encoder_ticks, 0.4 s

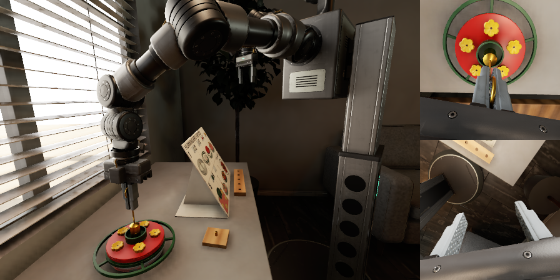R joints 131 -2 -99 107 -67 36 122, 388 26 496, 0 0 -100, 99 -15 0, 70. L joints 29 88 -62 75 -57 7 -167, 281 732 145, 0 0 -100, -90 -43 0, 4. Torso joints 793. Base. Camera -202 927 410, 68 -70 -20, -72 -69 -3
3541,2026,925,3265,1288,2461,3436,70,2374,3052,1344,2897,1396,2125,154,4,793,0,0,2048

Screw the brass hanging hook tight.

3541,2024,924,3262,1288,2462,3435,70,2372,3048,1342,2892,1399,2125,133,44,792,0,0,2048
